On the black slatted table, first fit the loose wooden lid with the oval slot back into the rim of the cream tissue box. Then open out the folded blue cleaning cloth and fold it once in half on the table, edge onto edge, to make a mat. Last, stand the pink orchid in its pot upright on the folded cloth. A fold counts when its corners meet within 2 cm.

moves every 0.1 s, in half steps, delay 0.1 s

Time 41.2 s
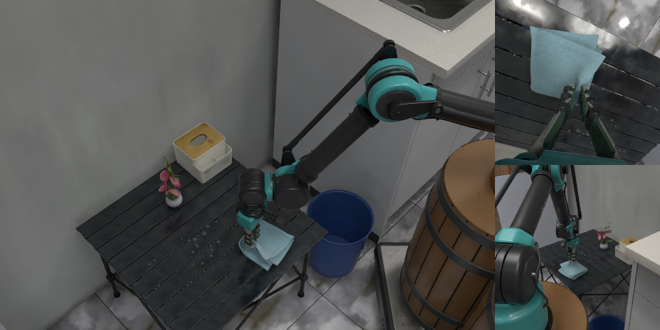C549 R503853483500600500442500418009

hold
hold
hold
R498508495
R494518490503502499500
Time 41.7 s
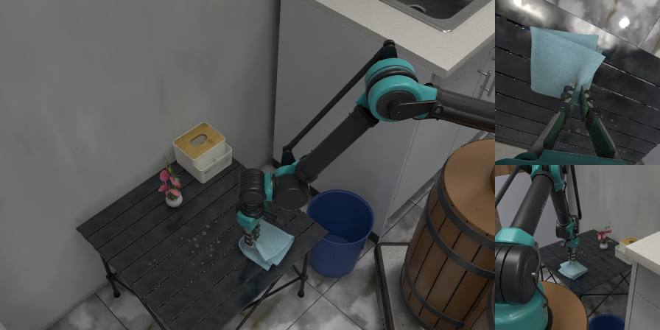C549 R503853483500600500442500418009

R492522489
R494520490503500499514
R494512490500498500511
R493504487500500500527
R491498486
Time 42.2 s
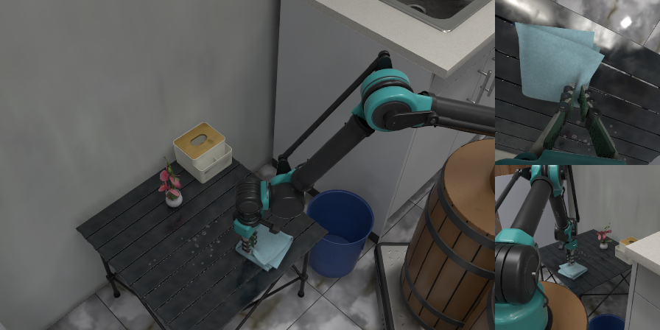C549 R501858480501600501442502418014

R491498486
R496498491
hold
hold
hold
